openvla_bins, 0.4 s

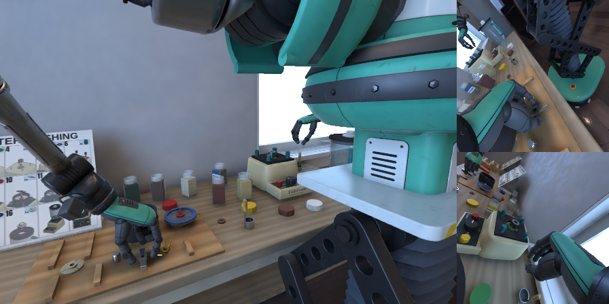R 311 -46 958, -23 94 25, -97 -24 0, 10, tips 15 35 124, 21 59 125, 4 60 125, -12 60 122, -27 62 109. L -184 222 481, 3 97 23, -92 12 -38, 15, tips 15 -26 125, 15 -68 126, 6 -44 75, -10 -40 66, -21 -39 60. Base. Camera 343, -3 -97 -24

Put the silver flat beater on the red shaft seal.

128 128 128 128 128 128 26 128 128 128 128 128 128 128 128 128 128 128 128 128 128 128 128 128 127 128 128 128 8 128 121 128 129 135 128 128 128 128 128 128 128 128 128 128 128 128 128
